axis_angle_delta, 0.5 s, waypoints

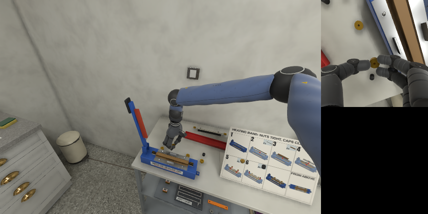R 766 26 77, 0 0 -100, -76 65 0, 12, tips 0 -20 159, 15 15 161, -15 14 160. Camera 147 11 767, 83 14 -54, 16 -99 0

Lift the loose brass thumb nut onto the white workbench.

position: 0.0 0.0 -5.0; rotation: 0.00 -0.01 -1.00 53.7; gripper: 0.0; thumb: 0.0 0.8 -0.4; index: 0.0 -0.7 -0.3; middle: 0.0 -0.5 -0.2
